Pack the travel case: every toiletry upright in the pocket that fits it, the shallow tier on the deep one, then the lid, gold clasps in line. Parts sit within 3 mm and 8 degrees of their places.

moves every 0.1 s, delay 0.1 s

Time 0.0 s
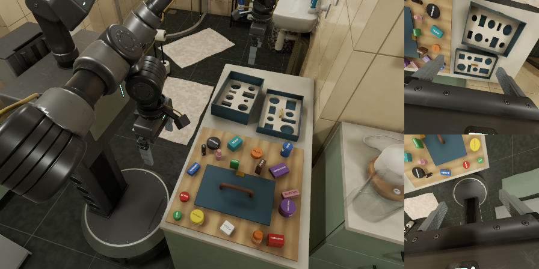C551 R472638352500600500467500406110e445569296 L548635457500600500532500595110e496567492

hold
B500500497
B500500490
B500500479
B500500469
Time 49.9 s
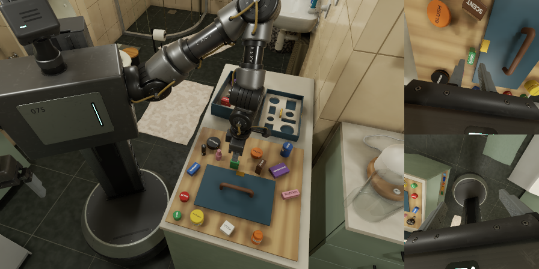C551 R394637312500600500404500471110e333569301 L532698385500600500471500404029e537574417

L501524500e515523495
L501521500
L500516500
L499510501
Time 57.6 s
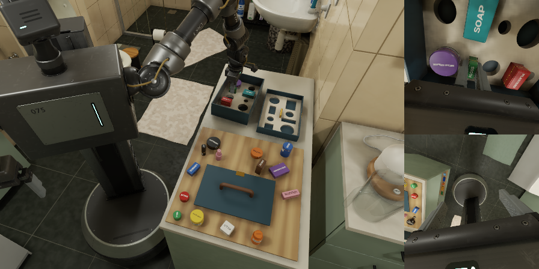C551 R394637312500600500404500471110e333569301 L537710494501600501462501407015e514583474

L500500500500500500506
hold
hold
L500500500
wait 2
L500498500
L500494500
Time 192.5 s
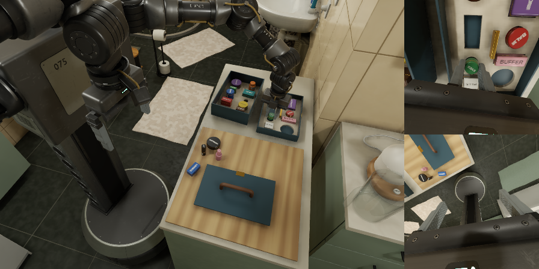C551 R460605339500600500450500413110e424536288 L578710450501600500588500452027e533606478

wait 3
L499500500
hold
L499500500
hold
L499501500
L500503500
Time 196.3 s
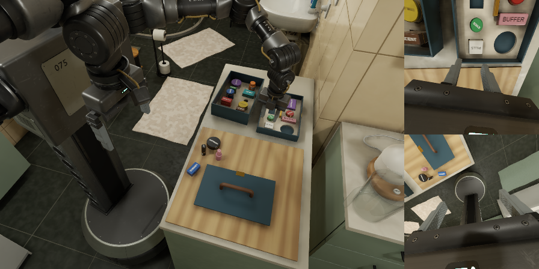C551 R460605339500600499450500413110e424537289 L568696432501600500586500449041e534597475

L469500459500502500500e504499478
L468500461500502500500e503497476
L467500463500502501500e503500476
L465501465500502501500
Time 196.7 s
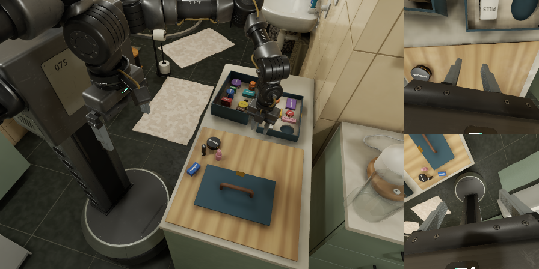C551 R460605339500600499450499413110e424537289 L557696417501600500585499447041e535597466

L464502466500502500500
L460502468500502500500
L458500470500502501500
L457498471500503501500
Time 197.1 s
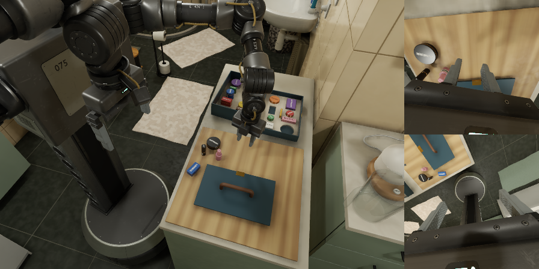C551 R460605339500600499450499413110e424537289 L542697403501600501583500445041e536599456

Re500500499 L458497473e498499471
L458497475499502500500e497499471
L458497477499502500500e496500470
L456497480500502500500
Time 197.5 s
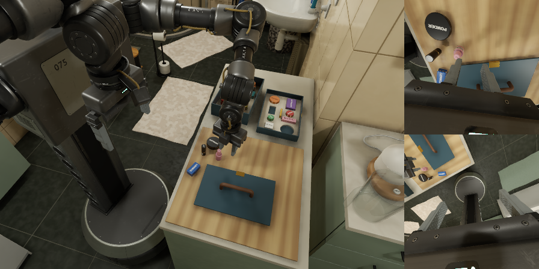C551 R460605339500600500450500413110e424537289 L522696390501600500581499442041e535599444

L453497483500502501500
L453498488500502501500
L456499492500502500500e492498471
L464501494500502500500e491492470
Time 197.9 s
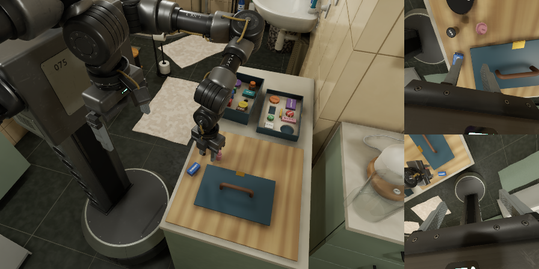C551 R460605339500600500450499413110e424537289 L505695384500600500580500440041e533600432

L472503495e492494476
L482508497500501501500
L491513499
L497518500
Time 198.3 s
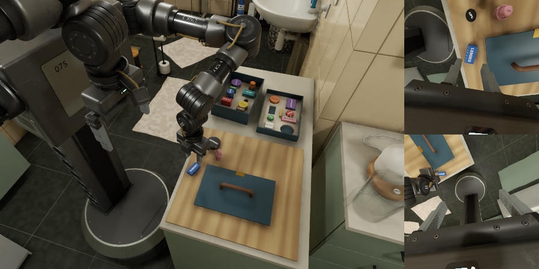C551 R460605339500600500450500413110e424537289 L492697382500600500579500438041e529599422

L500522500
L500524500
L500524500e498523502
L499521501e498522503
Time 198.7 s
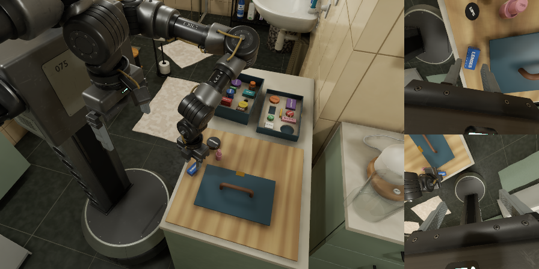C551 R460605339500600499450499413110e424537289 L492706382500600500579500438041e529607421

L499516501
L499511501
L500505500
hold
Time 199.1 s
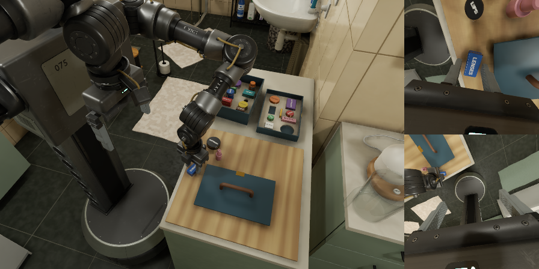C551 R460605339500600499450499413110e424537289 L492712382500600500579500438041e528614422

hold
L500500500
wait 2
L501501500
L501503501500500500460
L501503501
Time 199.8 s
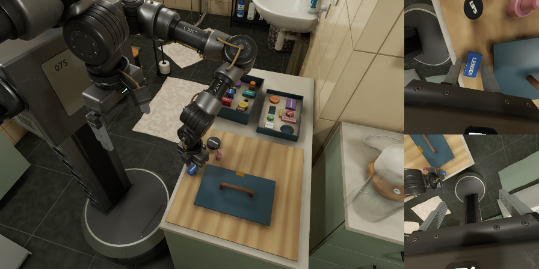C551 R460605339500600499450500413110e424537289 L492713382500600500579500438041e528614422

hold
hold
hold
hold
